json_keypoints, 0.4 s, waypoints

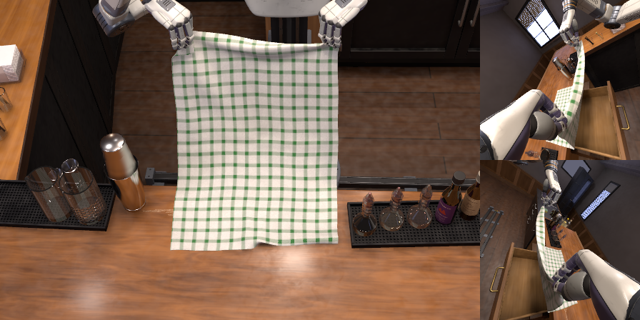R 443 -259 1408, 6 11 -99, 50 85 13, 0, tips 16 40 125, 23 51 126, 4 54 126, -13 47 122, -28 49 109. L 441 114 1409, 7 -11 -99, -52 84 -13, 0, tips 15 -41 124, 20 -49 125, 4 -51 126, -13 -46 121, -27 -49 109. Base. Camera 1639 40 2453, -61 -10 -79, -7 100 -7
{"right": {"points": [435.1, -272.7, 1526.8, 437.8, -268.0, 1406.5, 447.9, -250.9, 1409.1], "thumb": [15.9, 39.7, 124.8], "index": [23.0, 51.1, 125.9], "middle": [4.1, 53.8, 126.1], "ring": [-12.6, 46.9, 121.6], "little": [-27.9, 49.4, 109.4]}, "left": {"points": [432.9, 127.0, 1527.6, 436.1, 122.3, 1407.3, 446.5, 105.4, 1409.9], "thumb": [14.6, -41.5, 124.4], "index": [20.4, -49.0, 125.1], "middle": [3.8, -50.8, 126.0], "ring": [-12.8, -46.3, 121.4], "little": [-27.5, -49.1, 109.2]}, "base": [0.0, 0.0, 0.000]}

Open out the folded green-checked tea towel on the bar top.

{"right": {"points": [446.5, -295.7, 1676.6, 470.8, -266.4, 1562.4, 482.5, -252.2, 1570.2], "thumb": [17.2, 63.7, 114.5], "index": [20.2, 38.5, 120.6], "middle": [4.6, 45.2, 121.9], "ring": [-12.5, 46.7, 121.1], "little": [-27.9, 50.2, 109.4]}, "left": {"points": [444.7, 150.8, 1677.6, 469.5, 122.6, 1563.1, 481.6, 108.3, 1571.1], "thumb": [17.9, -64.0, 114.9], "index": [19.8, -35.7, 119.2], "middle": [4.6, -43.0, 122.1], "little": [-27.5, -49.8, 109.2]}, "base": [0.0, -0.1, 0.000]}
